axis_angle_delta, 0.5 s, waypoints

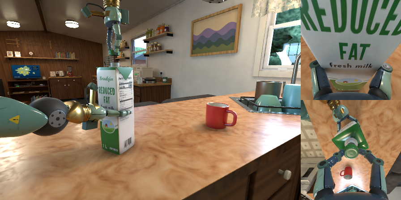R 503 -176 1181, 0 0 -100, 100 3 0, 21, tips 0 -15 96, 0 17 97. L 504 -178 1027, 46 -87 -17, -89 -46 0, 63, tips 0 36 97, 0 -37 97. Camera 113 -49 1138, 84 -50 -20, -51 -86 0

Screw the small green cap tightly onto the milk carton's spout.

right position: -0.1 -0.1 -2.3; rotation: 0.08 0.04 -1.00 0.5; gripper: 0.7; thumb: 0.0 1.4 -0.6; index: 0.0 -2.0 -0.8
left position: 0.0 0.0 0.0; gripper: 4.8; thumb: 0.0 -1.4 0.0; index: 0.0 2.3 -0.1
